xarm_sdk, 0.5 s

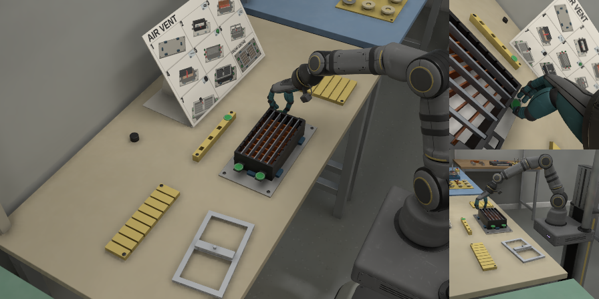R 535 -147 912, 0 0 -100, 100 0 0, 17, tips 13 25 104, 20 55 106, 5 54 105. Base. Camera 76 924 1922, 36 -60 -71, -86 -50 -2
arm.set_servo_cartesian([535.3, -146.8, 911.9, -179.7, -0.1, 90.2])
arm.set_gripper_position(179)
arm.move_thumb(12.6, 25.0, 104.4)
arm.move_index(20.3, 54.7, 105.5)
arm.move_middle(5.4, 54.3, 105.0)
base.move(0.0, 0.0, 0.0)

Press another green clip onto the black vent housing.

arm.set_servo_cartesian([535.5, -147.3, 905.8, -179.7, -0.1, 90.2])
arm.set_gripper_position(49)
arm.move_thumb(12.8, 30.4, 103.4)
arm.move_index(19.4, 47.3, 104.7)
arm.move_middle(5.4, 49.0, 104.2)
base.move(-0.1, -0.1, 0.0)
